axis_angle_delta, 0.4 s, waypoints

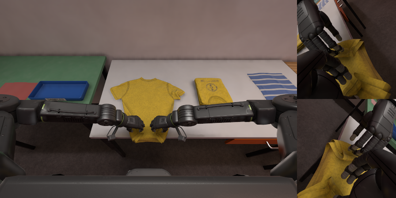R 340 -52 873, 0 1 -100, 18 98 1, 28, tips 13 19 104, 17 60 105, 3 60 105, -11 60 102, -23 61 91. L 341 66 872, 0 0 -100, -16 99 0, 28, tips 13 -19 104, 18 -60 105, 4 -60 105, -10 -60 102, -23 -62 92. Base. Head 0 54. Camera 126 0 1454, 58 0 -81, 0 -100 0

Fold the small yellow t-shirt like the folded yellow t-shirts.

right position: 1.0 -0.9 3.8; rotation: -0.03 0.05 -1.00 1.4; gripper: 2.8; thumb: 0.0 -0.1 0.0; index: 0.0 0.0 0.0; middle: 0.0 0.1 0.0; ring: 0.0 -0.1 0.0; little: 0.0 0.0 0.0
left position: 1.0 0.9 3.8; rotation: -0.02 0.03 1.00 1.5; thumb: 0.0 0.0 0.0; index: 0.0 0.0 0.0; middle: 0.0 0.0 0.0; ring: 0.0 0.0 0.0; little: 0.0 0.0 0.1
base: 0.0 0.0 0.0
